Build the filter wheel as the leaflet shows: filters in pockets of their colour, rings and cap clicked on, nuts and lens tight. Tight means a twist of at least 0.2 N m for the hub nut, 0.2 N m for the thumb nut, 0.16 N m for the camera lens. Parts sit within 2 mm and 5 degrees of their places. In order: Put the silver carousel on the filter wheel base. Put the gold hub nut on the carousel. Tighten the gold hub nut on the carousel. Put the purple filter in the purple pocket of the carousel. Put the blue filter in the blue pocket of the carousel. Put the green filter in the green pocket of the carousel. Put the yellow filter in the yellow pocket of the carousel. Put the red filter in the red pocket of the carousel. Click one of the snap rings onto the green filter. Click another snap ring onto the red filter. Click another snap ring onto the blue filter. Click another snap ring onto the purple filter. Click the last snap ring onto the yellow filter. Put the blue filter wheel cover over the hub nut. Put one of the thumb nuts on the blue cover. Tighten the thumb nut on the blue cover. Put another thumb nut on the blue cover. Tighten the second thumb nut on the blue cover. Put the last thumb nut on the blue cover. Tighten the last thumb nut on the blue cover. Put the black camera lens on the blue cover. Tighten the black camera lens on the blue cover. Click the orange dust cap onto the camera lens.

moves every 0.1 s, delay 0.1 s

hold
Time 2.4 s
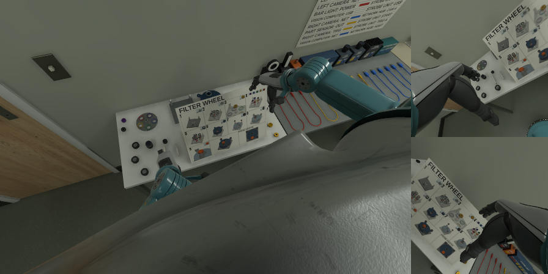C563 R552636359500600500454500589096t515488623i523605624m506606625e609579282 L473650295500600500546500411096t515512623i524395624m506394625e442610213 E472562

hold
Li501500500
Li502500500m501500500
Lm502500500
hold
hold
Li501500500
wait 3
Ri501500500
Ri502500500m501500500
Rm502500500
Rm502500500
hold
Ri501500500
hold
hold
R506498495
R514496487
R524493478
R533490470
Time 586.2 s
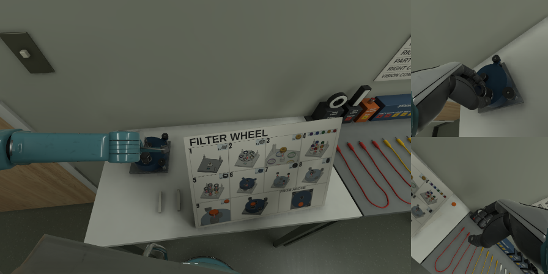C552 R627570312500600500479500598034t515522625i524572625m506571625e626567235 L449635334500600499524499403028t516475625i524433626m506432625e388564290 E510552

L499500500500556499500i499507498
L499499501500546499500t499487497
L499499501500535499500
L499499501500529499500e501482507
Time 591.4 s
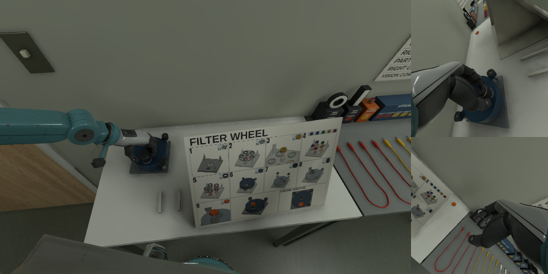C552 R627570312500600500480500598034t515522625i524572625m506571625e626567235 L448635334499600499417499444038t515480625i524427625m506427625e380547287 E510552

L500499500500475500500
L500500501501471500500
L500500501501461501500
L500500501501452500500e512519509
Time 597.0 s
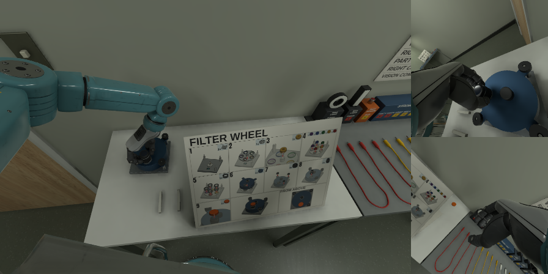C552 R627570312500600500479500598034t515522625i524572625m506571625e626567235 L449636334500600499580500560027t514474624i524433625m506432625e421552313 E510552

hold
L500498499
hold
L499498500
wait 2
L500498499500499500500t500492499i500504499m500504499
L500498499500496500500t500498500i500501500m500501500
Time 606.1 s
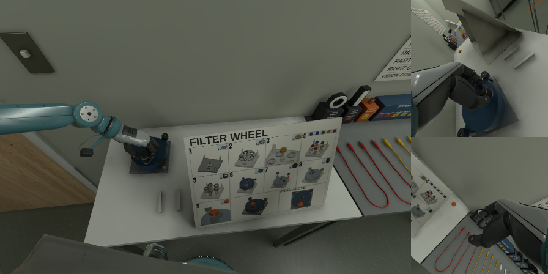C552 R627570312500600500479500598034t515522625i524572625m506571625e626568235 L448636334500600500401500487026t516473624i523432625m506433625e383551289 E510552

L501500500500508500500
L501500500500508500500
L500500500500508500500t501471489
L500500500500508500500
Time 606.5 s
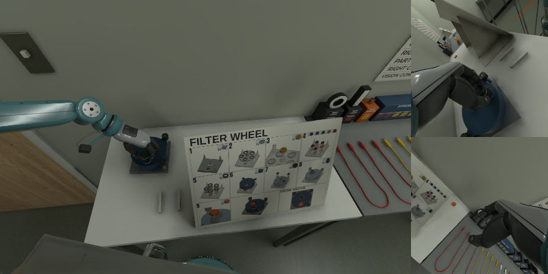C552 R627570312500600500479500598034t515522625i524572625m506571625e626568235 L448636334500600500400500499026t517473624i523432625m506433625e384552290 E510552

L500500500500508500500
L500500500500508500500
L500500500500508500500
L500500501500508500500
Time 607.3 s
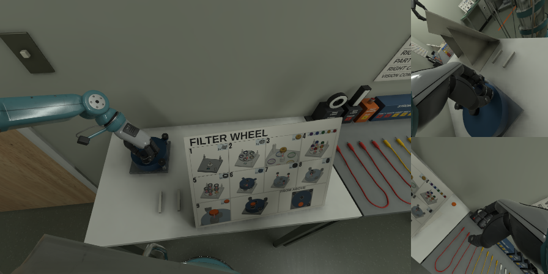C552 R627570312500600500479500598034t515522625i524572625m506571625e626568235 L448636334500600500403500523026t516473624i523432625m506433625e388554293 E510552

L501500501500508500500e507498507
L500500501500508500500
L501500501500508500500
L501500501500508500500
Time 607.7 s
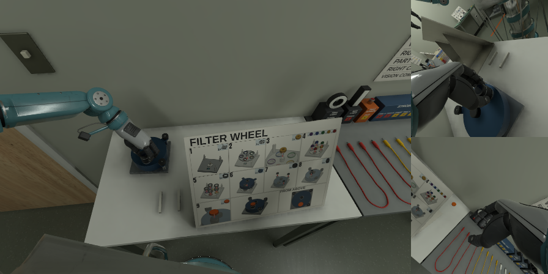C552 R627570312500600500479500598034t515522625i524572625m506571625e626568235 L449636335500600500406500534026t516473624i523432625m506433625e390554296 E510552

L500500501500508500500
hold
hold
hold
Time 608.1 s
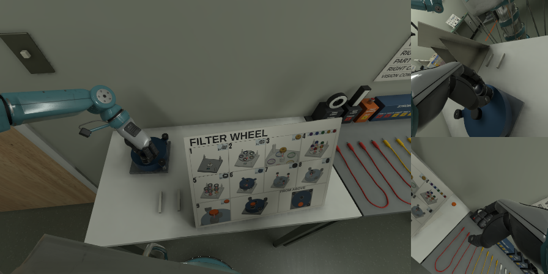C552 R627570312500600500479500598034t515522625i524572625m506571625e626568235 L449636335500600499409501542026t516473624i523432625m506433625e392555298 E510552

L501500500500499501500t499478493i499511497m500510497
L501500499500496501500t500492498i500504499m500503499
L500500499500488500500t500501500i500499500m500499500
L500500499500479500500t500501500i499498500m500499500
L500500499501466500500t501501500i499498500m500498500
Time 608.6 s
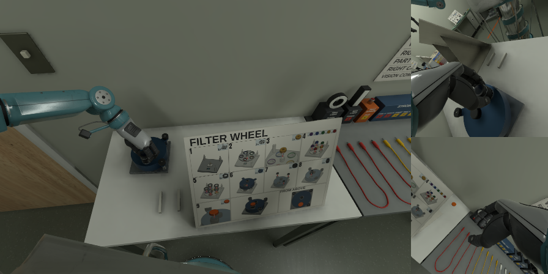C552 R627571312500600500479500598034t515522625i524572625m506571625e626568235 L449636334500600500406500535028t515475624i524431625m506432625e390554296 E510552

L499501499501456501500t501501500i500497500m500498500e478487480
L499500499500460500500t501505500i500495500m500495500
L500499500500470499500t500504500m500495500e490485492
L500500500500475499500i500498500m500497500
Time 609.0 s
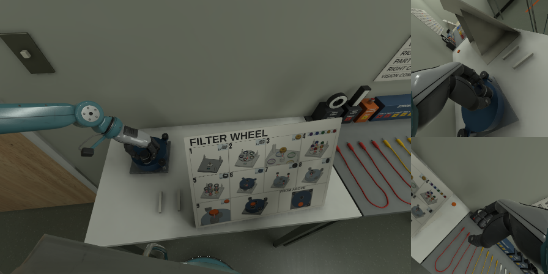C552 R627570312500600500479500598034t515522625i524572625m506571625e626568235 L448636334499600500402499481033t516477624i523428625m506429625e383550289 E510552

L500500500500477500500i500501500e495493495
L501499499500477500500
L501499499500476499500e493512487
L501500500500475499500
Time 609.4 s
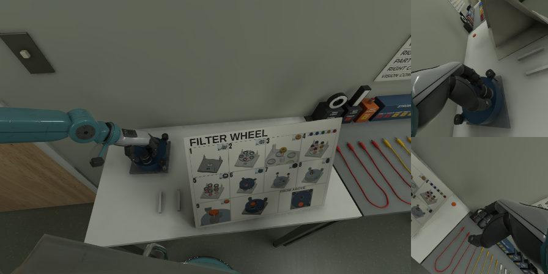C552 R627570312500600500479500598034t515522625i524572625m506571625e626568235 L449636334499600499414499449039t516480624i523426625m506426625e380547287 E510552

L499501500500474500500t499500500e494520485
L500500501501472501500
L499500501501462501500e502524493
L500499501501452500500
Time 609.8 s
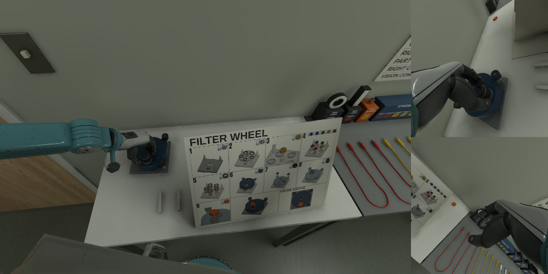C552 R627570312500600500479500598034t515522625i524572625m506571625e626568235 L449636334499600499440499420039t515480624i523427625m506426625e378555282 E510552

L500500501501446500500
L501499501501445500500
L501500500501446501500
L501501499500450501500e536525523
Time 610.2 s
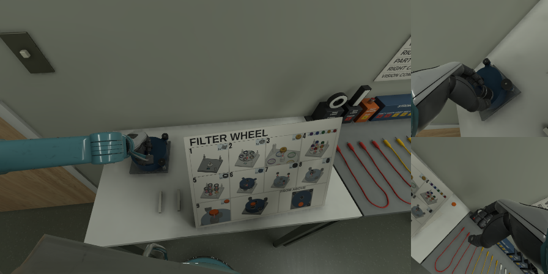C552 R627570312500600500479500598034t515522625i524572625m506571625e626567235 L449635334501600500510500401039t515480624i523427625m506426625e385567284 E510552

L501501499500468501500
L500500500500488501500
hold
L500500500
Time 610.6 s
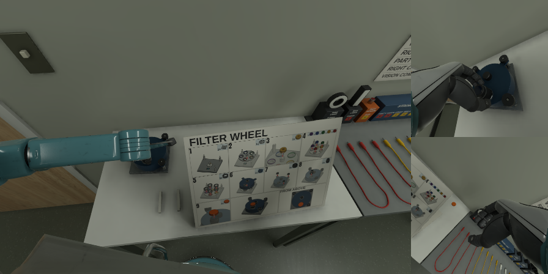C552 R626570312500600500480500598034t515522625i524572625m506571625e626567235 L449635334500600501556500417039t515480624i523427625m506426625e394574290 E510552

Lt500497500i500502500m500503500
L500500500499502500500t500492500i500508500m500508500
L500501500499504500500t500498500i500501500m500501500
L499500500500506500500t501493499i500503499m500503499
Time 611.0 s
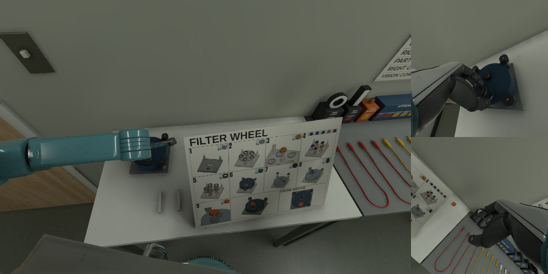C552 R627570312500600500479500598034t515522625i524572625m506571625e626567235 L449635334500600500555500416033t515477624i523429625m506429625e394573290 E510552

L500500500500500500500t501488497i500504499m500504498
Lt501483496i499508499m500507498
Li499507499
Lt501484496i499508498m500507498
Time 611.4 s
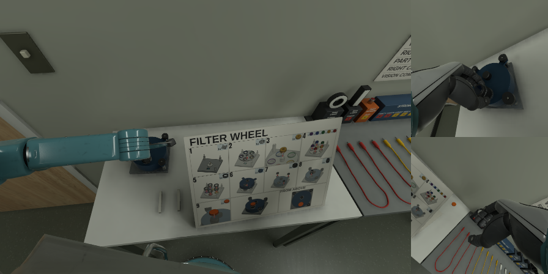C552 R627570312500600500479500598034t515522625i524572625m506571625e626568235 L449635334500600499553499415028t515474624i524431625m506431625e394573290 E510552

hold
L500500501500499500500t501486496i499507498m500506498
L500500500500493500500t500494499i500502500m500502500
L499499501501485500500t500501500i500499500m500499500
L500499501500480500500i500498500m500498500
L500500500500477500500t501501500i500497500m500498500
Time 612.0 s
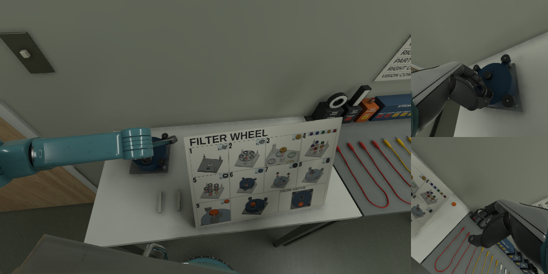C552 R627570312500600500479500598034t515522625i524572625m506571625e626567235 L449635334500600500562500422029t514475624i524432625m506432625e396575290 E510552

L500500500500482500500t501501500i500497500m500497500
L500500500500490501500t501502500i500497500
L500500500500496501500
hold
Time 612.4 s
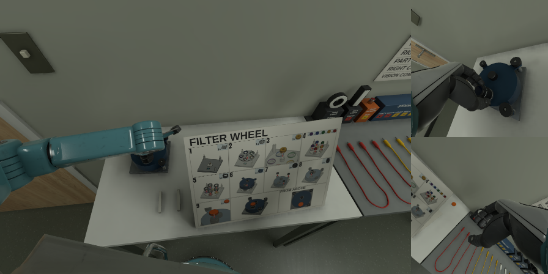C552 R627570312500600500479500598034t515522625i524572625m506571625e626567235 L449635334500600500580500440034t515478624i524429625m507429625e401579292 E510552

hold
Lt500498500i500501500m500501500
Lt500492500i500506500m500506500
Lt500490500i500511500m500510500
Lt500494499i500501500m500501500
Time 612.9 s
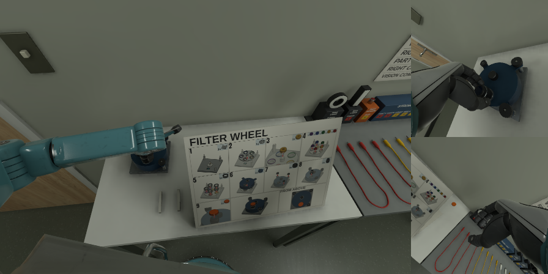C552 R627570312500600500479500598034t515522625i524572625m506571625e626567235 L449635334500600500580500441030t515476625i524430625m507431625e402579292 E510552

Lt501484496i499503499m500504498
Lt503473490i498508496m499509495
Lt503471489i498512496m499512495
Lt503469489i498515496m499515495
Lt503470489
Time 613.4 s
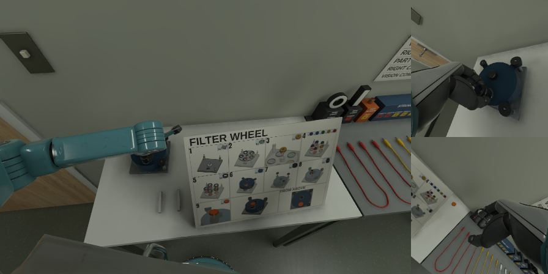C552 R626570312500600500479500598034t515522625i524572625m506571625e626567235 L449635334500600500580500440026t515473624i523432625m506432624e402579292 E510552

hold
hold
L499500501500503500500
L499500500500506500500
L499500500500508500500
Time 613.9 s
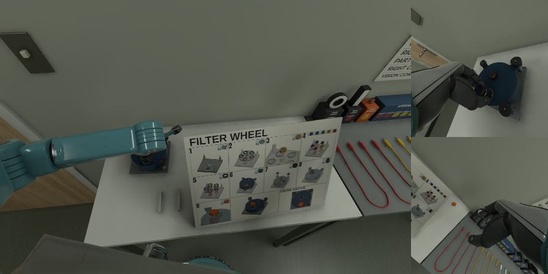C552 R626570312500600500479500598034t515522625i524572625m506571625e626567235 L449635334500600500579500439026t515474624i523432625m506433625e401579292 E510552

L500500500500508500500
L500500500500508500500e493493500
L500500500500508500500
L499500500500508500500
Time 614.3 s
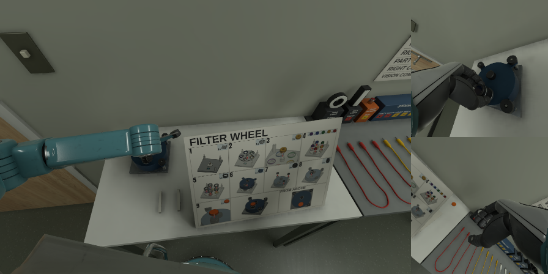C552 R627570312500600500479500598034t515522625i524572625m506571625e626568235 L449635334500600500572500430026t516473624i523432625m506433625e399577292 E510552

L500500500500508499500
L499500500500508499500
L499500500500508500500t501470489i499514496
L500500500500508500500
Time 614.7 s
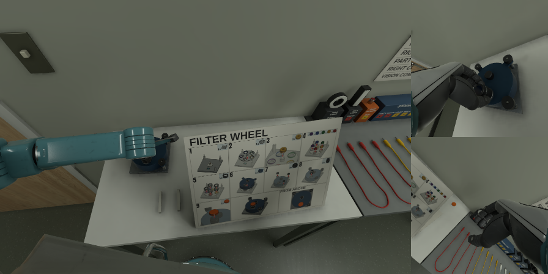C552 R627570312500600500479500598034t515522625i524572625m506571625e626567235 L449635334500600500563500422026t516474624i523432625m506433625e396575291 E510552

L499500500500508500500
L499500500500508500500
L499500500500508500500
L499500500500508500500
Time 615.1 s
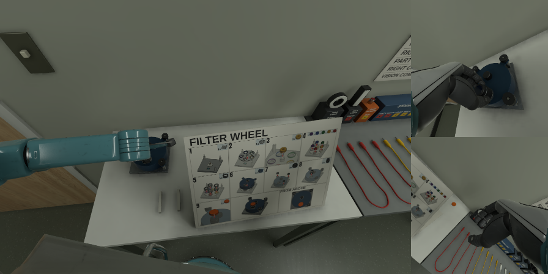C552 R627570312500600500479500598034t515522625i524572625m506571625e626567235 L449635334500600500553500415026t516473624i524432625m506433625e393573289 E510552

L499500500500508500500
L499500500500508500500
L499500500500508500500t500470489
hold
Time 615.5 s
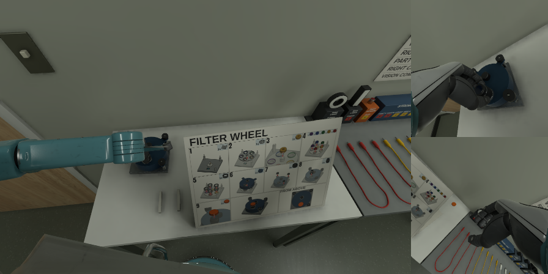C552 R627570312500600500479500598034t515522625i524572625m506571625e626567235 L448635334500600500543500410026t516473624i524432625m506433625e391572288 E510552

hold
hold
L500500501500499500500t499484496i499507499m500507498
L500500501500496500500t501500500i500501500m500501500
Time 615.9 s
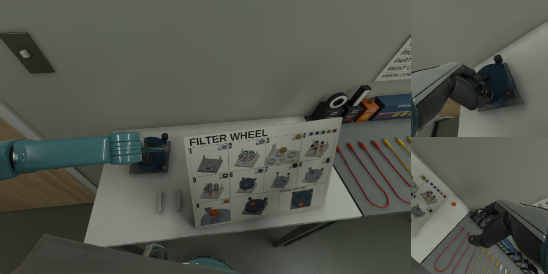C552 R626570312500600500479500598034t515522625i524572625m506571625e626567235 L448635334500600501539500408026t516473624i524432625m506433625e390571287 E510552

L500500501500488500500t500501500i500499500m500499500
L500500501499478500500t501501500i500498500m500498500e516509510
L500500501500463500500t500501500i500497500m500497500
L501500501500453500500t501501500i500497500m500497500
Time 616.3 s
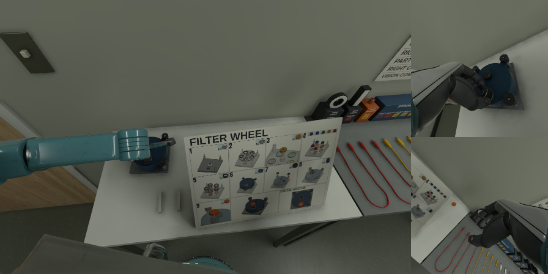C552 R627570312500600500479500598034t515522625i524572625m506571625e626567235 L448635334500600500560500420031t515477625i524431625m506432625e394573290 E510552

L501500500500466500500t500504499i500496500m500496500
L501500499i500498500
Lt500502500m501498500
hold
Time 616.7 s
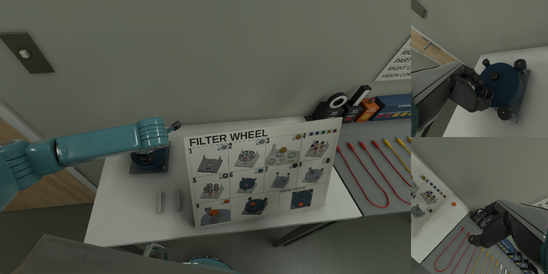C552 R627570312500600500479500598034t515522625i524572625m506571625e626567235 L449635334501600500586500449038t515481624i524427625m506427625e404580293 E510552

Lt500497500i499503500m501503500
L500500500500502500500t500492500i499505500m500505500
L500500500500505500500t500495500i500505500
L499500500500511500500t500496500i500505500m500505500
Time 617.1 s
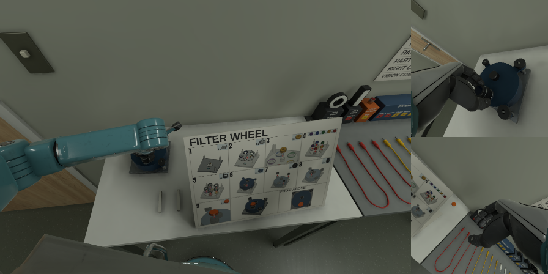C552 R627570312500600500479500598034t515522625i524572625m506571625e626567235 L449635334500600500585500447031t515476624i524430625m507430625e403580293 E510552

L500500500500517500500t499500500i500501500m500501500e487490498
L500500500500523500500t500494499i499503499m500502499
L500500500500527500500t500487497i499505498m500505498
L500500500500529500500t501482495i499508498m500507497
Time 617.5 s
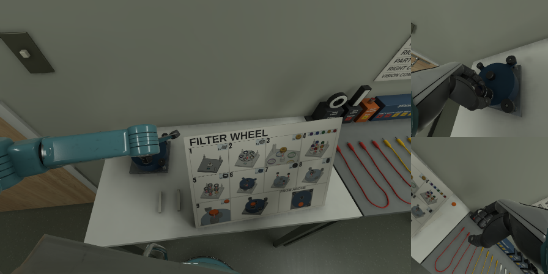C552 R627570312500600500479500598034t515522625i524572625m506571625e626567235 L449635334500600500567500426029t516476625i524432625m506432625e398576291 E510552

L499500500500530500500
L499500500500530500500i499508498m500507497
L500500501500528500500t498484496i499509498m500507498e480481491
L500500500500500500500t496484496
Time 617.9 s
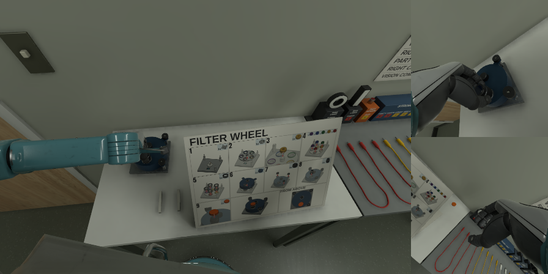C552 R627570312500600500479500598034t515522625i524572625m506571625e626567235 L448635334499600500529500404026t520474624i523432625m506433624e389571287 E510552

Lt494484496
hold
hold
hold
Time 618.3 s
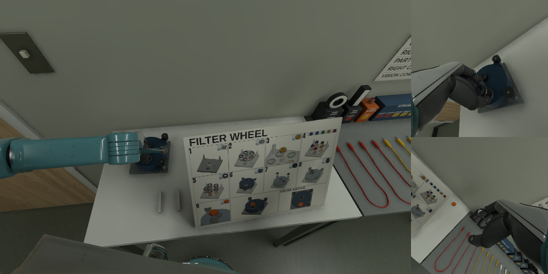C552 R626570312500600500479500598034t515522625i524572625m506571625e626567235 L448635334499600500534500406026t517474624i524433625m506433625e389570287 E510552

L499500500500499500500t497485496i499507498
L499500500500492500500t498493498i500504499m500503499
L499500500500484500500t501500500i500499500m500499500
L499500500500479500500t501501500
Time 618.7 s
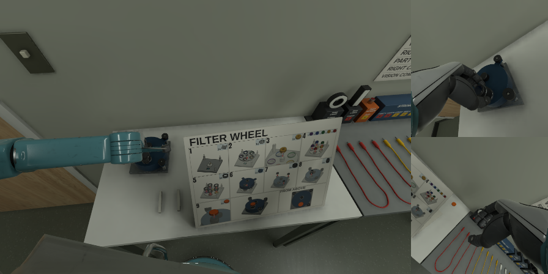C552 R626570312500600500479500598034t515522625i524572625m506571625e626567235 L449635334500600500541500409027t516475624i524433625m506432625e390571288 E510552

L499500500500477500500t501501500i499498500m500499500
L500500500500483500500t501501500i500498500m500498500
L500500500500491500500t501502500i500497500m500496500
Lt501503500i500497500
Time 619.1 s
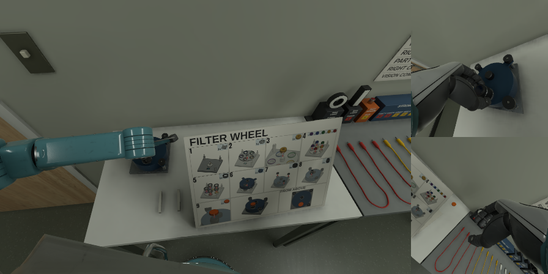C552 R626570312500600500479500598034t515522625i524572625m506571625e626567235 L448635334500600500564500424032t517477624i524430625m506431625e396575290 E510552

hold
Lt499501500i500498500m500499500
Lm500499500
Lt498496500i500503500m500502500
L501500501t498491500i500509500m500508500
Lt499497500i500502500m500501500
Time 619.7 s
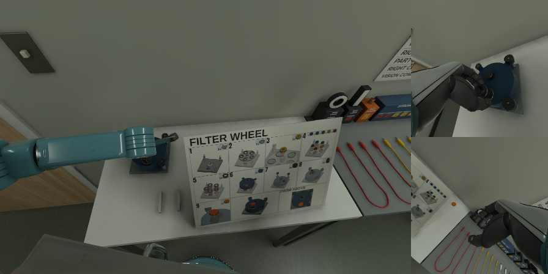C552 R627570312500600500479500598034t515522625i524572625m506571625e626567235 L448635334500600500565500424037t516479624i524427625m506428625e397576291 E510552

L501500501t500489498i499504499m500504499
Lt502478493i499508497m499508496
Lt503470489i498513496m499513495
hold
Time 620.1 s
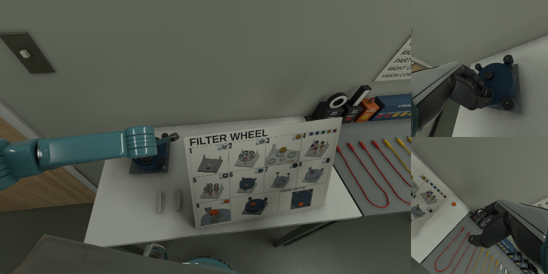C552 R627570312500600500479500598034t515522625i524572625m506571625e626567235 L449635334500600500565500424027t515474624i523432625m506432625e397576291 E510552

Lt503471489i498514496m500514495
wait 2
L499500501500503500500
L499500500500506500500
L499500500500508500500
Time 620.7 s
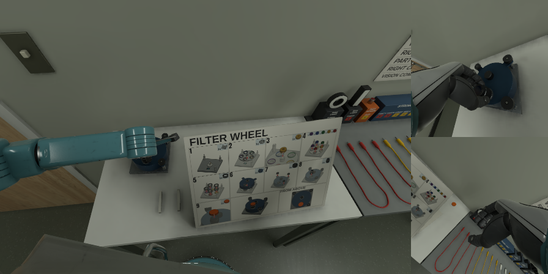C552 R627570312500600500479500598034t515522625i524572625m506571625e626567235 L449635334500600500564500423026t515473624i523432625m506432624e397576291 E510552

L499500500500508500500
L500500500500508500500
L500500500500508500500
L500500501500507500500t498471490i499515496m500512496
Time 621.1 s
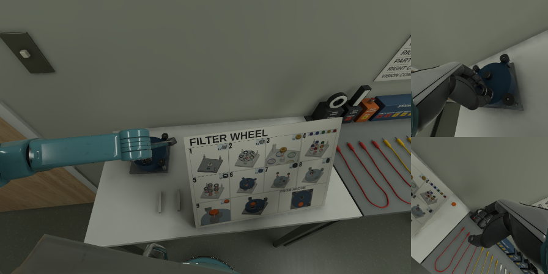C552 R627570312500600500479500598034t515522625i524572625m506571625e626567235 L449635334500600500555500417025t518473624i523432625m506433624e394574289 E510552

L500500501500505500500
L500500500500498500500
hold
Lt496471489
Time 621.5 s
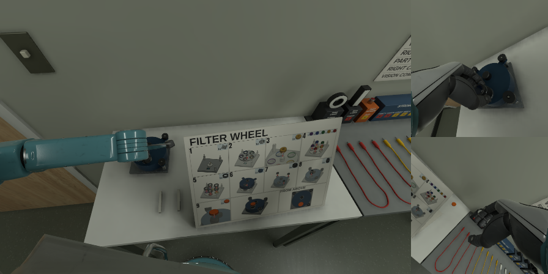C552 R627570312500600500479500598034t515522625i524572625m506571625e626567235 L449635334500600500552500414025t519473624i524432625m506433625e393574289 E510552

hold
hold
L500500500500504500500
L501500501500507500500
L501500501500508500500
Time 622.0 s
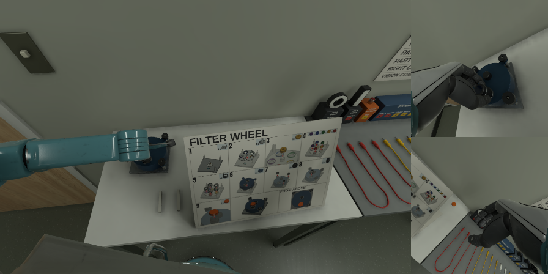C552 R626570312500600500479500598034t515522625i524572625m506571625e626567235 L449635334500600500551500414025t518473624i524432625m506433625e393574289 E510552

L500500500500508500500
L500500500500499500500
Lt495472489
L500500500500498500500
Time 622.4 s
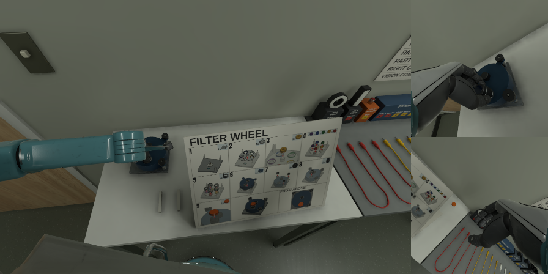C552 R627570312500600500479500598034t515522625i524572625m506571625e626567235 L449635334500600500546500411025t518473624i525432625m506433625e392573288 E510552

hold
hold
L500500501500498500500t497480493i498510497m500509496
L500500501500495500500t499494498i499503499m500503499
